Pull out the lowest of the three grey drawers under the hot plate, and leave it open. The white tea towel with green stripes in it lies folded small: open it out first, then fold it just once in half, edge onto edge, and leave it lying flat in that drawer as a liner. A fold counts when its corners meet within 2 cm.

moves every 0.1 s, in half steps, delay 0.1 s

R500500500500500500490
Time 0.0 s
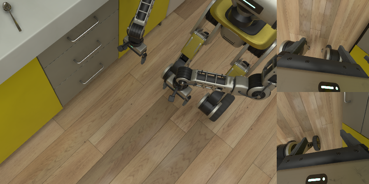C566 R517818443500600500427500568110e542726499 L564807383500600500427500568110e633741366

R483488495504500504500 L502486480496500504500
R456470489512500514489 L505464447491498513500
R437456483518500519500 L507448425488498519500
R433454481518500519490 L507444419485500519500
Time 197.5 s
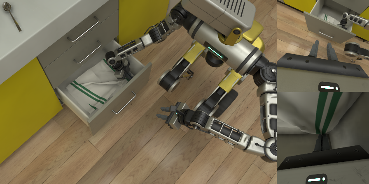C566 R517890444555581482531500595002e549816476 L545799359439570537552500585028e643755308

R500488500
hold
hold
hold
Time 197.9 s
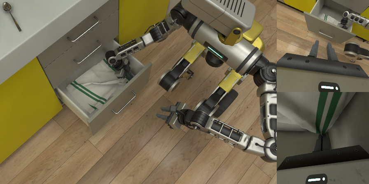C566 R517887444555582483529500596002e550816477 L545799359439570537552500585028e643755308

R497508500500498503500
R494518500500494503500
R491520497500494503500
R490520496
R490518493
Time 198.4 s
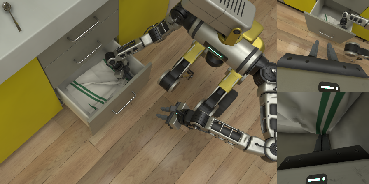C566 R516890444554583485526500596002e547816475 L545799359439570537552500585028e643755308

R490518493
R488516492
R490514493
R491510492
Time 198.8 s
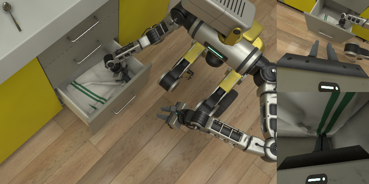C566 R513894442554583485526500596002e544816472 L545799359439570537552500585028e643755308

R494508495501500501510
R497504497501500501505
R500502500500500500503
hold
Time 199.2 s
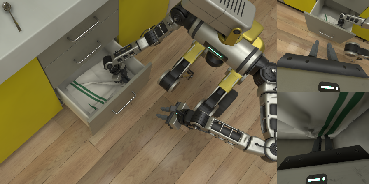C566 R512895442554583485526500596012e543816471 L545799359439570537552500585028e643755308

R499500501500500500510
R499496501500496500500
R497492503500492500500
R494484503500484503500
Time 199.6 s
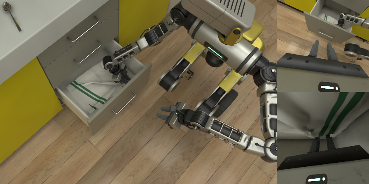C566 R512895442554583486525500597022e543816471 L545799359439570537552500585028e643755308

R495476506500476503500
R495478509500470503500
R495484509500466503500
R495490509500464503500
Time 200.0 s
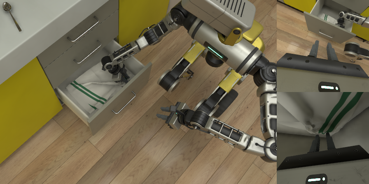C566 R511891443554584495509500600022e542815472 L545799359439570537552500585028e643755308

R496494510500464503500
R496496510500464503500
R496496510500464503500
R493496510500466503500
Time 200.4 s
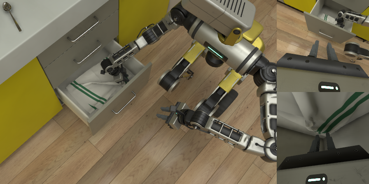C566 R510890445552585509483500598022e540814473 L545799359439570537552500585028e643755308

R495496509499468501500
R497498506500478500500
hold
hold
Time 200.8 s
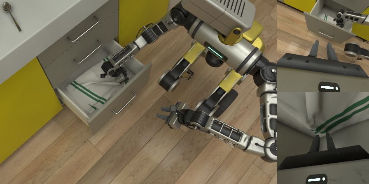C566 R509889447547586520461500592022e538813473 L545799359439570537552500585028e643755308

hold
R514504499500502500491
R530510500500504497485
R537514501501504496500
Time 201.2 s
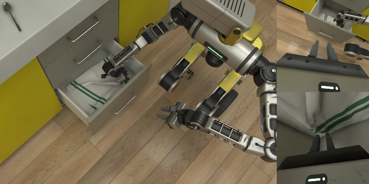C566 R512890447548585520462500592004e540814474 L545799359439570537552500585028e643755308

R534516502501502496495
R527518500
R518518501501502499500
R510520501
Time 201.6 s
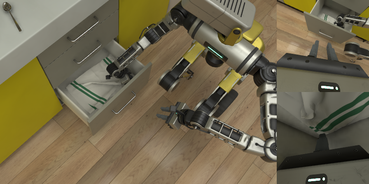C566 R518893447550584520463500593000e543815474 L545799359439570537552500585028e643755308

R501520501
R496512504
R490504510500500500510
R488502513500500500508
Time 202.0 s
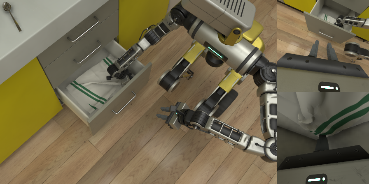C566 R518896448551584520464500593003e542815473 L545799359439570537552500585028e643755308

R489500512500500500514
R490500510
R490500510
hold
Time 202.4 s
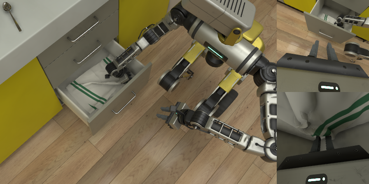C566 R515896451551584520464500593017e541814473 L545799359439570537552500585028e643755308

hold
hold
R500502503
R499504507
R500506508
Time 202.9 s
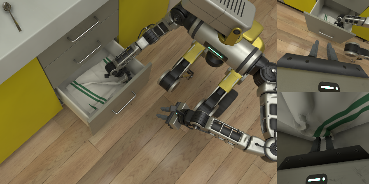C566 R515897452551584520464500593017e540814474 L545799359439570537552500585028e643755308

R503508506
R504508504
R504510504
R504508504
hold
R504506504500500500494
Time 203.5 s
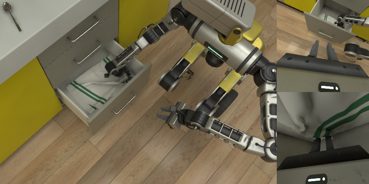C566 R515897452551584519464500593017e540814474 L545799359439570537552500585028e643755308

hold
hold
hold
R503506503500498500497
R503506503500498500497
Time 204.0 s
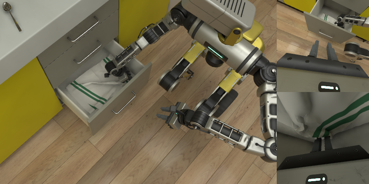C566 R515897452551584519464500593007e540814474 L545799359439570537552500585028e643755308

R504506501
hold
R504506501500500500495
hold
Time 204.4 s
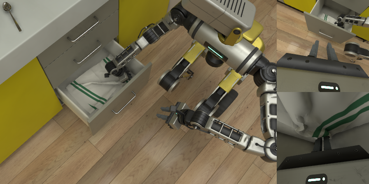C566 R515897452550584520463500593000e541814474 L545799359439570537552500585028e643755308

hold
hold
hold
hold
R504508501
hold
hold
R503506500
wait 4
R504508501
hold
R503506500
hold
hold
R504508501
hold
R503506500
hold
hold
R504508501
hold
R503506500
hold
hold
R504508501
hold
hold
R503506500
hold
hold
hold
R504508501
hold
hold
R503506500
hold
hold
R504508501
hold
hold
R503506500
hold
hold
R504508501
hold
hold
hold
R499492499
R496482496501500501506
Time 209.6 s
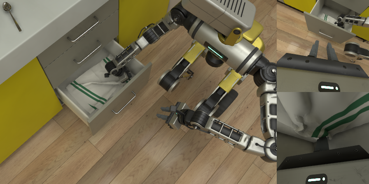C566 R515896452551584520463501593000e541814474 L544799359439570537552500585028e643755308

R487474491499498504500
R478476488495496509508
R461480483491490519500
R448484476490486526508
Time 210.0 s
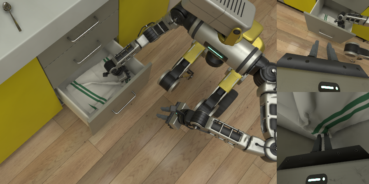C566 R510891450543588518460501591010e541814477 L545799359439570537552500585028e643755308

R442484471487484529500
R441486470486484530504
R442490465483484530500
R443492458481484529500
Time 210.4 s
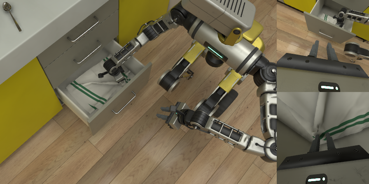C566 R498888443521597512449500586022e540813479 L545799359439570537552500585028e643755308

R445494454481486529500
R444496448481486529500
R447500445480486528500
R447500443478486529500
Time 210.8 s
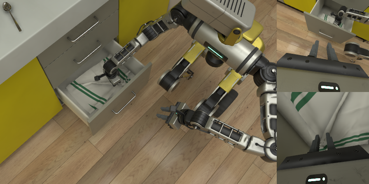C566 R487887434502600501441500581022e539813478 L545799359439570537552500585028e643755308

R448500441477486528500
R451502438478486526500
R451506430478486526500
R452510423477484525500
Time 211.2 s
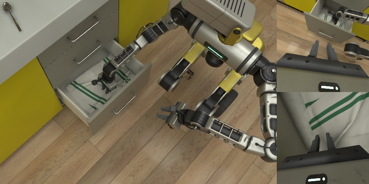C566 R476888421483597485433500574022e538813475 L545799359439570537552500585028e643755308

R450510418474484525500
R456510424475486524500
R471506454486492515500
R491502483495498506500
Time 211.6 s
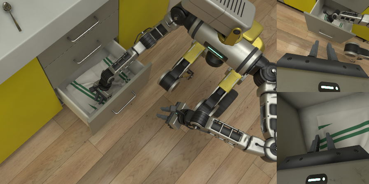C566 R466890404469589466425500566022e535814464 L545799359439570537552500585028e643755308

hold
hold
R478506512499498501500
R457512526
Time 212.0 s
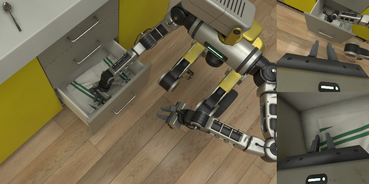C566 R466890404469588465425500566022e535814464 L545799359439570537552500585028e643755308

R454514529497498500500
R465518520497498500500
R479522511
R493524505
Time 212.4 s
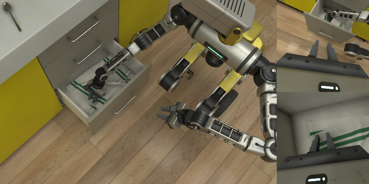C566 R457894409469587463424500565022e528810460 L545799359439570537552500585028e643755308

R501516501
hold
hold
R500502500
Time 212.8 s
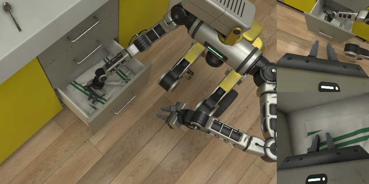C566 R457896409469587463424500565022e528810459 L545799359439570537552500585028e643755308

R499502499
R499502499
R500504497
R500504497
